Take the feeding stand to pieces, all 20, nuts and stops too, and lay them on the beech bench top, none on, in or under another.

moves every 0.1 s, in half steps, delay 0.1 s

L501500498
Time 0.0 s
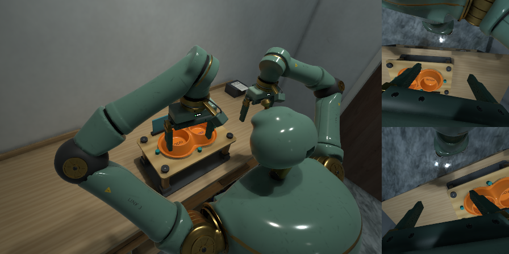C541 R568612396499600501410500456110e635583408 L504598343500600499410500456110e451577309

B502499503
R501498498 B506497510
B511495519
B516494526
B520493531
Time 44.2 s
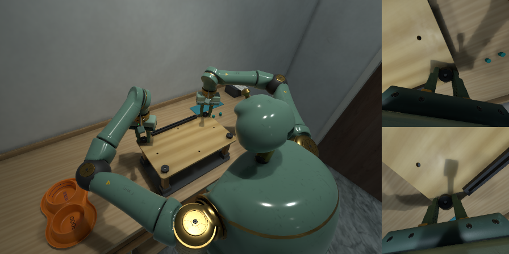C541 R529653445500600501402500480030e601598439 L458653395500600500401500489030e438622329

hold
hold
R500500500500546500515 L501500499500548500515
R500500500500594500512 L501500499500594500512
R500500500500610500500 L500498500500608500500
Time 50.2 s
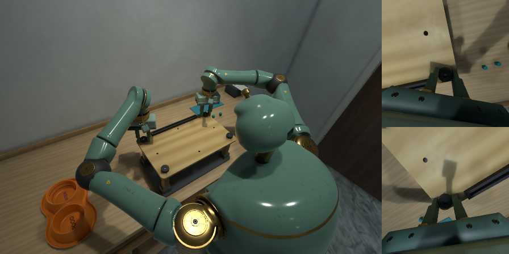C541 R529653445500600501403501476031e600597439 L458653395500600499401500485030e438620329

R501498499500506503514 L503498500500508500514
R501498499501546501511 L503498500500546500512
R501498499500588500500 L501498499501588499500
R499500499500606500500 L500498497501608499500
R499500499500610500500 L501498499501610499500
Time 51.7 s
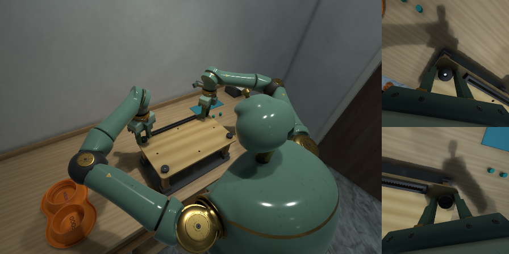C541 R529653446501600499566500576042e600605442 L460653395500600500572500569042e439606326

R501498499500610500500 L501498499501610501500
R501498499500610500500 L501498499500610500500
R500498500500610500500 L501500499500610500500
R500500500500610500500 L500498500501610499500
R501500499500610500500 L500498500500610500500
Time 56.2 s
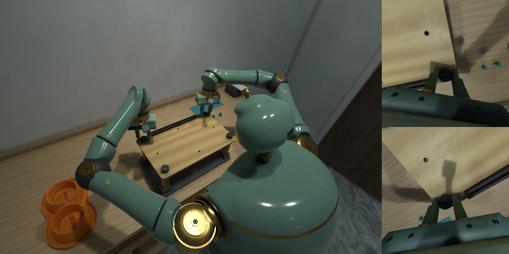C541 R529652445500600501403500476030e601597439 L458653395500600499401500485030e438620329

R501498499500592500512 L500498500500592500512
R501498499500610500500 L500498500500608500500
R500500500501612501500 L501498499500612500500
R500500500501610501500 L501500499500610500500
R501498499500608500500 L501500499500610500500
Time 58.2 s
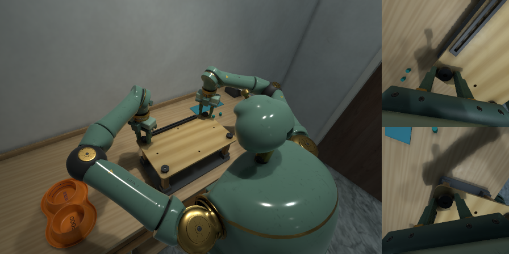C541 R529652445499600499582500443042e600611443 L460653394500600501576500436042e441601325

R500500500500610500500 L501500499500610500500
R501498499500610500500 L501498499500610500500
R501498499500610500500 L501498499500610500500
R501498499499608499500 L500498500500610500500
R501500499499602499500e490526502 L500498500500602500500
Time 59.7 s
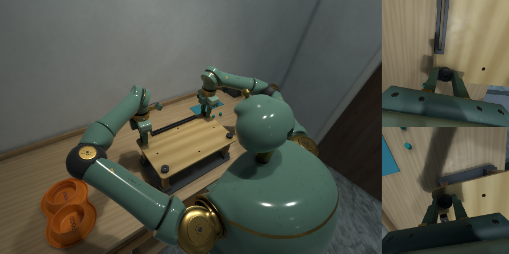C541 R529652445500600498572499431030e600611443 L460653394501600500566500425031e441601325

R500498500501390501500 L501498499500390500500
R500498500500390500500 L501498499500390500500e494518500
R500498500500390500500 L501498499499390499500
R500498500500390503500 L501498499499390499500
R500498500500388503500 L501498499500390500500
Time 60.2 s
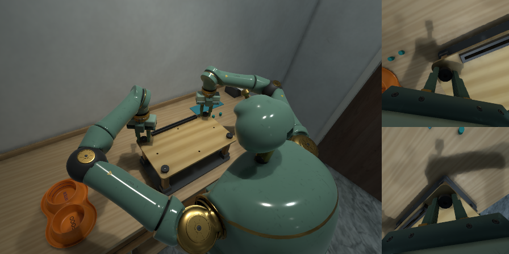C541 R529652446501600498596499528030e600606442 L460653395500600501598500519031e440605326

R501498499500390503500 L501498499500390500500
R501498499500390503500 L501498499499390499500
R500498500500390500500 L501498499499390499500
R499498499500390500500 L501498499500390500500
R499498499499390501500 L501498499500390500500
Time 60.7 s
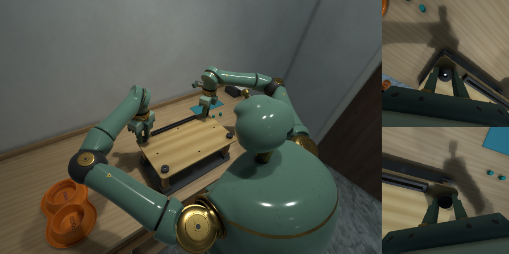C541 R528652446502600500514500599030e601602441 L459653396499600500523500597031e439608326

R501498499499390501500 L501498499500390500500
R501498499499390501500 L501498499500390500500
R501498499500390500500 L501498499501390499500
R501498499500390500500 L501498499500390500500
R501498499500390500500 L501498499500390500500
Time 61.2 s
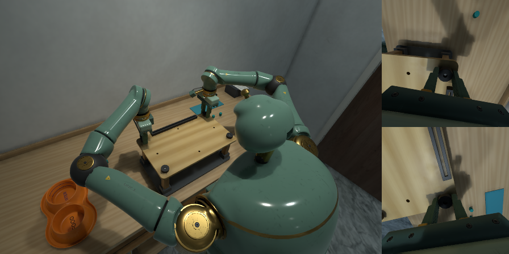C541 R528652445501600501428500570030e601599440 L459653396499600500435500576031e438613327

R501498499500390500500 L501498499500390500500e500528508
R501498499500390500500 L501498499500390500500
R501498499500398500500 L501498499500398500500
R501498499500436500500 L501498499500436500500
R501498499500478500500 L500498500500478500500
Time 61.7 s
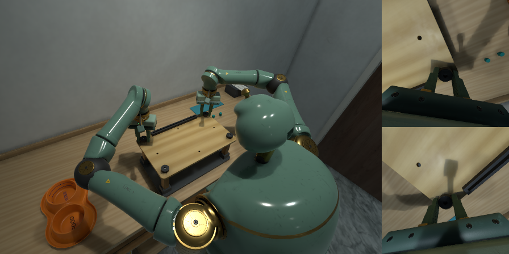C541 R529652445499600501402500480030e601597439 L458653395500600499401500489031e438619329

L500498500500496500500
hold
R500498500500508500515 L501498499500508500514
R500498500500546500512 L501498499500546500511
R500498497500586500500 L501498499500588500500
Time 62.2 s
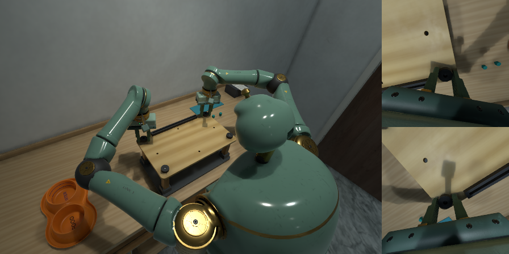C541 R528652445499600501402499483045e601597439 L458652395500600499400500491045e438618329

R501500499500606500500 L501500499500608500500
R501500499500610500500 L501500499501610499500
R501498499500610500500 L500498500501610499500
R499498499500610500500 L500498500501610501500
R500498500500610500500 L501498499501608501500
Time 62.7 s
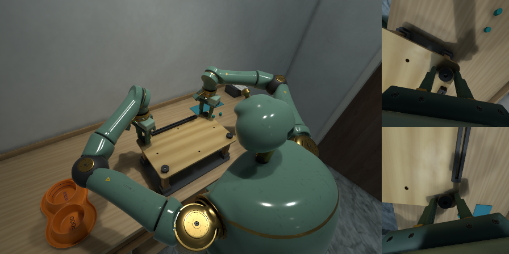C541 R528652445501600501432500573042e601600440 L459653396500600499439501579042e439612327

R501500499500610500500 L501498499500610500500
R501500499500610500500 L501498499500610500500
R501500499500610500500 L501498499500608500500
R501498499500610500500 L500498497500608500500
R501498499500608500500 L500498500501610499500
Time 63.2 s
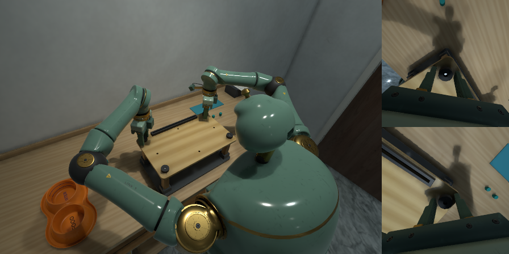C541 R528652446501600500529500596042e601603441 L460653396499600500537500593042e439607326

R501498499500608500500 L500498500501610499500
R500500500501610499500e497522506 L500498500500610500500
R501498499500610500500 L501498499501610501500
R501500499500610500500 L501498499501610499500
R501498499500610500500 L500498497500610500500
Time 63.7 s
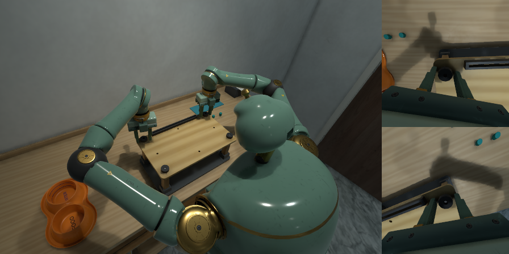C541 R529652446500600499597500524042e601607442 L460653395500600501599500514042e440603325

R500500497500610500500 L500500497500608500500
R501500499499610499500 L500498500500610500500
R500498500499608499500 L501498501501610499500
R500498500501610499500 L501498499501610499500
R501500499501610499500 L501498499500610500500
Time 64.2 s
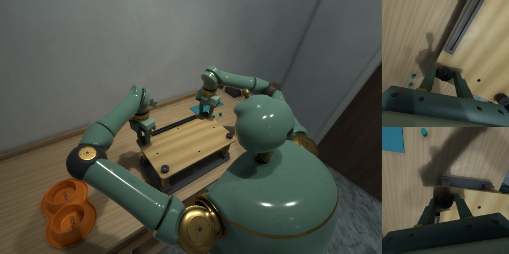C541 R529652445499600498570499428042e600612443 L460653394501600500563499422042e441600325

R501498499500610500500 L500498500501610501500
R501498499500602500500 L501500499500600500500
R501500499500562500500 L501500499500562500500
R500500497500514500460 L501498499500516500460
R500498500500456500460 L501498499500458500460
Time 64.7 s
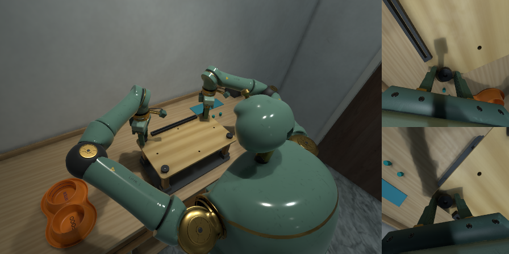C541 R529652445499600500497500400042e599615444 L459653394501600500488500401042e441598325

R500498500500412500466 L501498499500412500460
R500498500500394500500 L500498500500392500500
R501498499500390500500 L500498500500390500500
R501498499501390501500 L501498499500390500500
R500498500500390500500 L501498499500390500500
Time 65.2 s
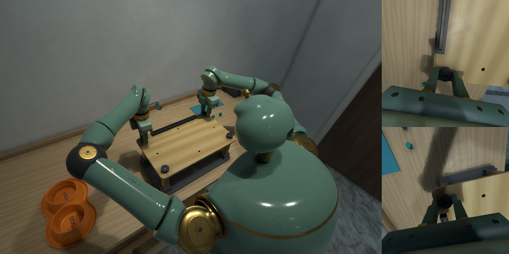C541 R529652445500600499573499432031e600610443 L460652394501600500567500426030e441601325

R500498500500390500500 L501498499500390500500
R501498499499390501500 L501498499500390500500
R501498499499390501500 L501498499500390500500
R501498499500390500500 L501498499500390500500
R501498499501392501500 L501498499500392500500
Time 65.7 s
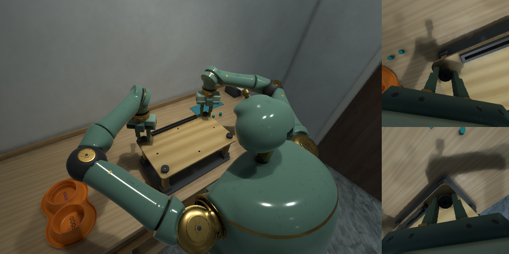C541 R529652446501600498596499529031e600605442 L460652395500600501598500521030e440604325

R501498499499392501500 L501498499499392499500
R500498500500390500500 L501498499499390499500e496522504
R500498500500390500500 L501498499500390500500
R501498499500390500500 L501498499500390500500
R501498499500390500500 L501498499500390500500
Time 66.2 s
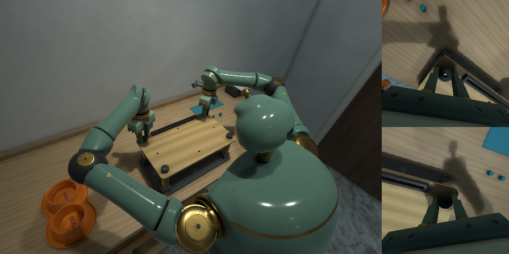C541 R528652446502600500523500597031e601602441 L459652396499600500532500595030e439608326

R501498499500390500500 L501498499500390500500
R501498499500392500500 L501498499500390500500
R501498499500390500500 L503498500499390499500
R501498499500390500500 L503498500500392500500
R500498500500390500500 L501500499500392500500
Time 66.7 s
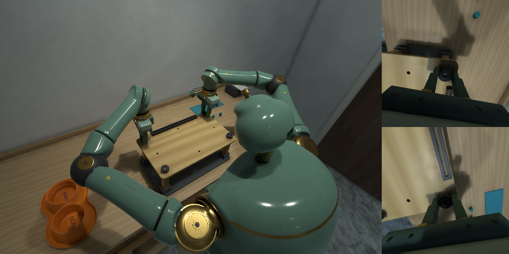C541 R528652445501600501428500569031e601599440 L459652396500600499434500575030e439613328

R500498500500392500500 L501500499500392500500
R501498499500392500500 L501500499500390500500
R501498499500398500500 L500498500500398500500
R500494497500436500500 L500494500500436500500
R499492499500478500500 L501492499500478500500
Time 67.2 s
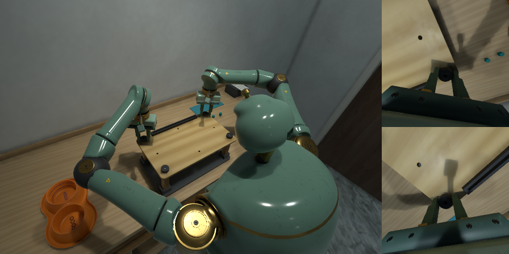C541 R529652445500600501402500480031e601597439 L458652395500600499401500489030e439617329

R500494500
hold
hold
R501498499
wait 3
R501480499 L497476497500504500500
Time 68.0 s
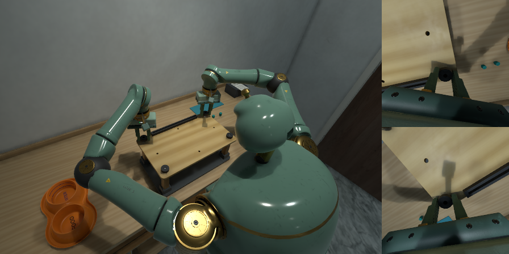C541 R528651445500600501403500476031e601596439 L458651395500600499401500485030e439617329

R506462503500504500500 L493456496500512500500
R519462515500524500500 L476462488500534500500
R531476531500544500500 L459482479500558500500
R540490542500556500500 L449496475500572500500
R544500546500562500500 L446502472500576500500
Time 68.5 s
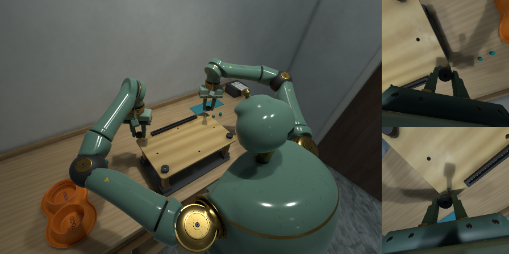C541 R533644450500600501400500498031e606594438 L452645392500600499401501517030e437610323

R547504546499566499500 L446502469500578500500
R547504546499566499500 L445502471501578501500
R546504548501566499500 L443504472501578501500
R546508545501566499500 L446506472500580500500
R543512542501566499500 L450510474499580501500
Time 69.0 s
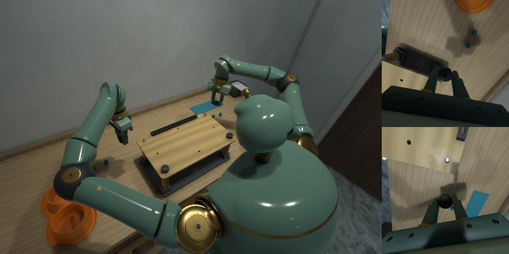C541 R545645463501600500418500558031e614597439 L437646385500600500439500579030e435607313

R540518539501566499500 L453514476501578501500
R536524535500564500500 L459522479501578501500
R529532531501566501500 L463528481500578500500
R524542524503566500500 L469536483500578500500
R520552517501566499500 L476546488501578501500
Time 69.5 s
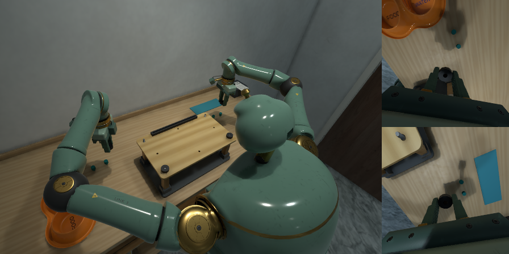C541 R555652473501600500468500595031e620603440 L426652380500600500509500600030e433609307

R513564510500566500500 L484558490501580501500
R509574506500566500500 L491566494500578500500
R504580501500566500500 L497574497500578500500
R501582499501564501500 L500578500501578501500
R500576497501558501500 L500578500501576501500
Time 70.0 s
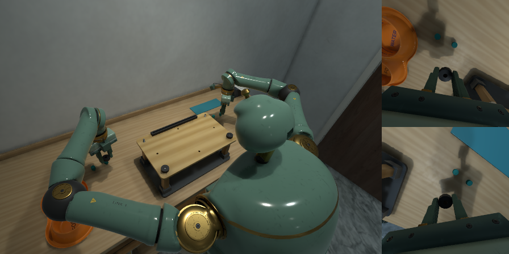C541 R558672476502600499530500595031e622615442 L423670378500600500575500567030e432616306

R501568499500550500500 L500574500500570500500
R500552500500530500500 L501562499501548499500
R500540500 L501550499501524499500
R501530499 L500538497
R501522499 L501530499
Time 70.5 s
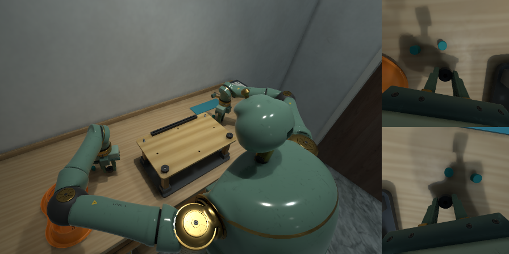C541 R558688476501600499556500583031e622622443 L423688377501600500596499527030e431623306

R501512499 L501516499
R501502499500500500515 L501504499500500500516
hold
hold
hold
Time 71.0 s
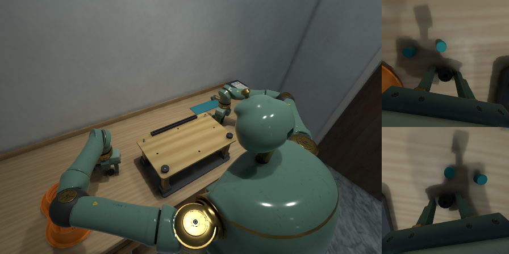C541 R558690476501600499556500583046e622623443 L423691377501600501596499527046e431624306

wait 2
R499478499 L500470500501504501500
R499452499501504501500 L499440499501512501500
R500428497501526501500 L500422497500536500500
R501416499500548500500 L503416497499560499500
R501410499499558499500 L501414499500572500500
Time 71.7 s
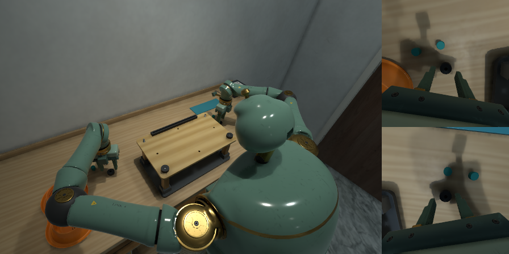C541 R558679475500600499567500574046e623617443 L423678377500600501600500508046e432616305

R500406497499562499500 L500412500500576500500
R500408494500566500500 L501414499499578501500
R501412493500566500500 L507416499499578501500
R501422482499566499500 L517428494500576500500
R498432465499566499504 L528436491500576500500
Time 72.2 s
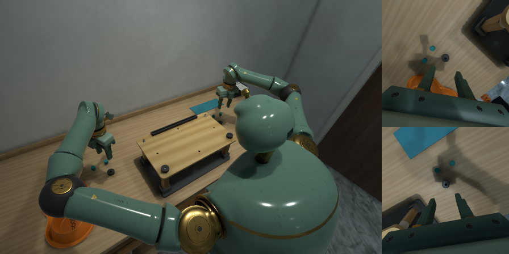C541 R558654474500600499597501522046e622607441 L424655376500600501580500440046e434604305

R498446448500566500500 L539446485499578499500
R498460436500566500500 L552456484499578499504
R496474424499564499500 L565470482500576500500
R496486412499562499500 L575480478500576500500
R498496408499558499500 L586490472500578500500
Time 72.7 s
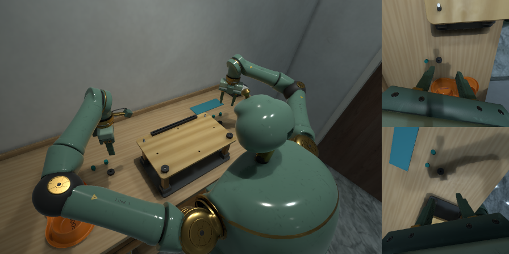C541 R557643457499600499592500461050e626605440 L437643372500600501519501402050e436597300

R499502407500556500503 L596496471499578499500
R499502404499556501500 L597502472499576499500
R498502402497558500497 L599502474499576499500
R498502402497556500500 L597502472500576500500
R498502402497554500500 L596502471500576500500
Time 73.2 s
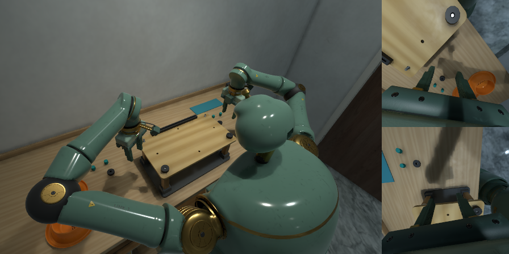C541 R557643432499600500558501419050e624609441 L462643365500600500448500414050e437595298

R498502405497554500500 L596500471500576497500
R496504412497552500500 L590502474499570496500
R498510434497538500500 L568510480499552499500e507490524
R498518459497522500500 L544516487499534499500e503496517
R500514480497510500500 L523512494500516497500e500500506
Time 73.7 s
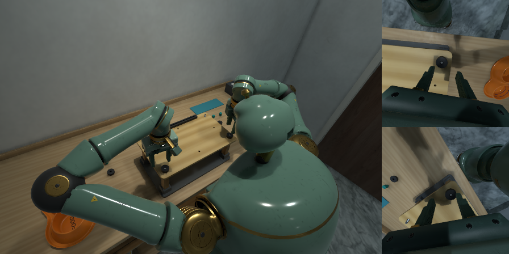C541 R556644410499600500518501402050e615613443 L483644359499600500409499459050e438592303

L508504497500504497500e499504501
R500500497 L501500499e500502500
R499500499500500500500e501492499
Re501494499
R501498499
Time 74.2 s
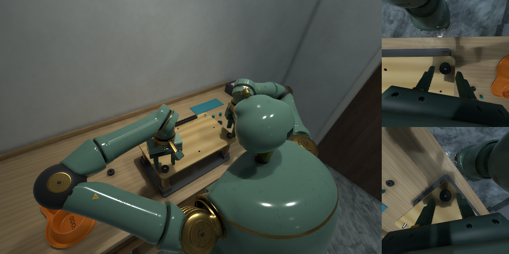C541 R555646409499600500515500401050e615612443 L485646358500600499407500463050e438593303

hold
hold
hold
R500516500 L500514500
R499532499 L500532500
R499536499 L501538501
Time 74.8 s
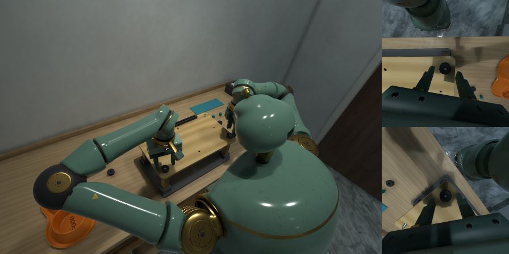C541 R556648409499600500515500401050e615615443 L484648358500600499407500463050e438594304

R500530500 L503532500
R501516499 L501518499
R501504499
hold
R501500499500500500460 L501498499500500500460
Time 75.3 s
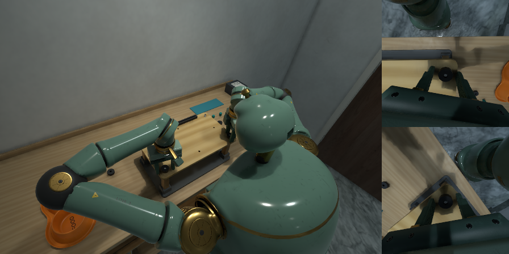C541 R555653409499600500515500401050e616617444 L485654358501600499407500463050e437596305

R500500500500500500460 L501498499500500500460
R500498500500500500465 L500500500500500500465
hold
hold
hold
R500498500500454500500 L500500500501454501500
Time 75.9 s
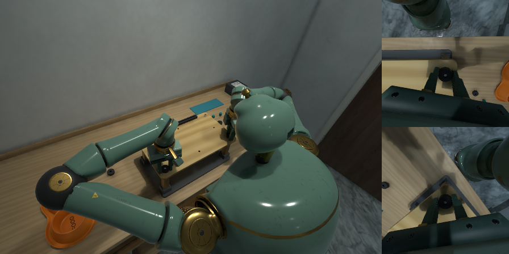C541 R556653409499600500515500401030e616618444 L485654358501600499407500463030e437596305

R500498500500408500500 L500500500501408501500
R500498500500390500500 L500500500500390500500
R500498500500390500500 L500500500500390500500
R501498499500390500500 L500500500500390500500
R501498499501390501500 L500500500500390500500e500500500
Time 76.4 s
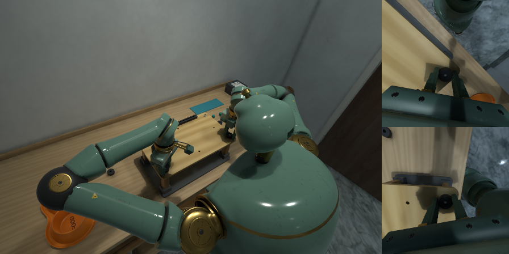C541 R556653409500600498590500456030e617613443 L485654358501600500478500403030e436599306

R500498500501390501500 L501500499500390500500
R500498500500390500500 L501500499500390500500
R500498500500390500500 L500500500500390500500
R500498500501390501500 L500500500500390500500
R500498500501390501500 L501500499500390500500
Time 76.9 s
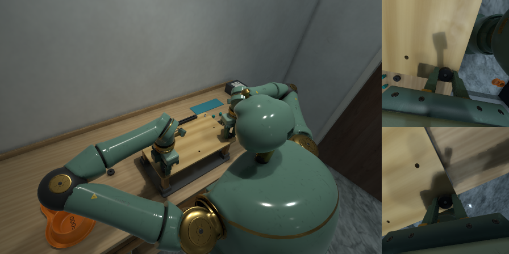C541 R555653409501600499583500556030e619609442 L486654358501600500573500432030e436600306

R500498500500390500500 L501500499500390500500
R500498500500390500500 L501500499500390500500
R501498499501390501500 L501500499500390500500e499504501
R501496499501390501500 L501500499500390500500
R500496500500388500500 L501500499500390500500
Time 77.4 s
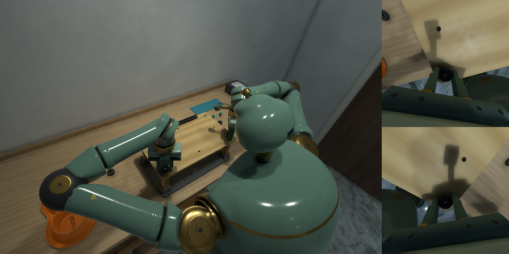C541 R555653409501600500493500600030e620606441 L486654359499600501596500529030e435602307

R500496500500390500500 L500500500500390500500
R500498500500390500500 L500500500500390500500
R500498500500390500500 L503500500500390500500
R500498500500390500500 L503500500500390500500e497506503
R501498499500390500500 L501500499501390499500
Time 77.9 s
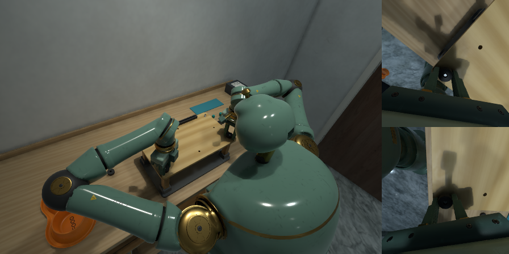C541 R555653409501600501411500545030e620603440 L486654359499600500524501597030e435605308

R501498499501390501500e504482493 L501500499501388499500
R501498499500390500500 L500500500501390499500
R500498500500390500500 L501500501500390500500
R500498500500390500500 L501500501500390500500
R500498500500398500500 L501500501501398499500
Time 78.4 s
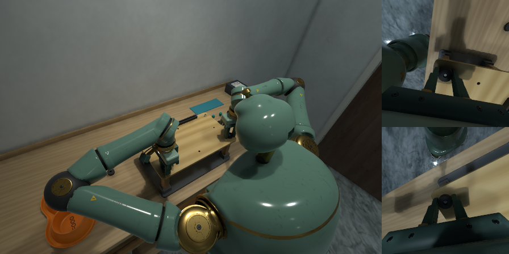C541 R555653408499600501417500445030e621600439 L485653359499600499427500569030e434608309

R501498499500436500500 L500500500501436499500
hold
hold
R500498500500500500500
hold
R501498499500508500515 L503500500501508501515
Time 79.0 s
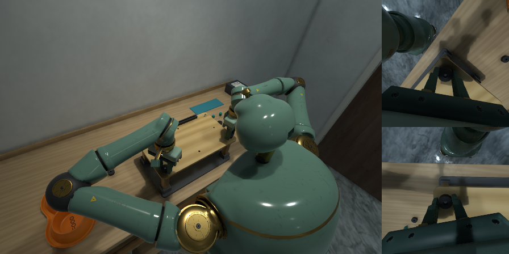C541 R555653408499600501435500424030e621599439 L485653359500600499412500547030e434609310

R501498499500546500512 L501500501501546501512
R501498499500588500500 L500500500501588499500
R500498500500606500500 L500498497501606499500
R500498500500610500500 L500498497500610500500
R500500500500610500500 L501498499500610500500
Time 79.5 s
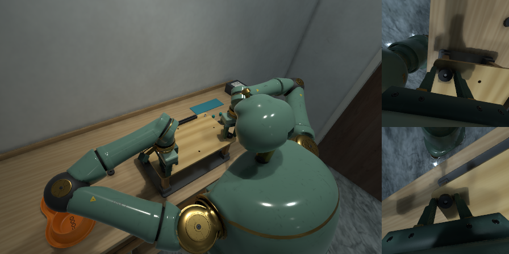C541 R555653409500600501401500489042e621601440 L485654359500600500467500594042e434607309

R500500500500610500500 L503498500500610500500e504480496
R501500499500610500500e497504500 L500500500501610501500
R501500499500610500500 L500498500500610500500
R501498499501610501500 L500498497500610500500
R500500500500610500500 L501500499500610500500
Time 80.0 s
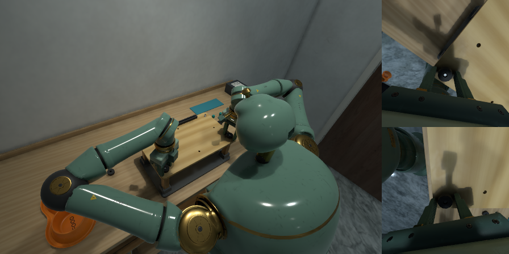C541 R555653409501600501441500581042e620604440 L486653359500600500565500576042e435603307

R499500499500610500500 L500500500500608500500
R500498500500610500500 L500498500501610501500
R501498499500608500500 L500498500501610501500
R501500499500610500500 L501498499500610500500
R500500500500610500500e494504500 L500500500500610500500
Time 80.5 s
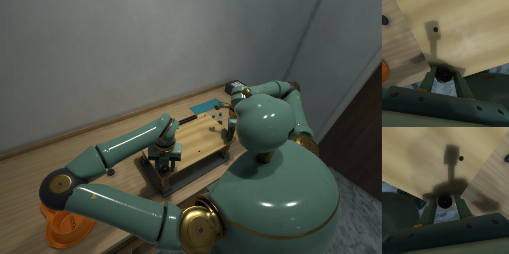C541 R555653409501600499539500592042e619607441 L486653358500600501598500482042e435601307

R501498499500610500500 L499500499500610500500
R501498499500610500500 L500498497500610500500
R501500499500610500500 L501498499500610500500e503488494
R500500500500610500500 L501500499500610500500
R499498499500610500500 L501500499500610500500
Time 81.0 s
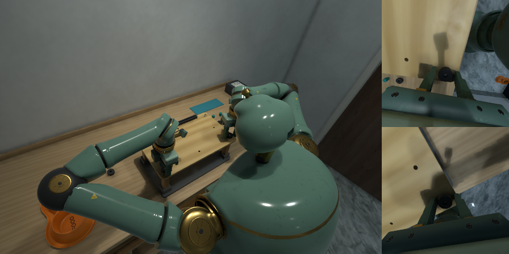C541 R555653409500600499599500512042e619610442 L486654358500600500534500406042e436599306

R500500497499610499500 L500498500500610500500
R501500499500610500500 L500498500500608500500
R501500499500610500500 L500498500500610500500
R500498500500608500500 L501500499499610501500e506486500
R500500500499610499500 L501500499499610501500
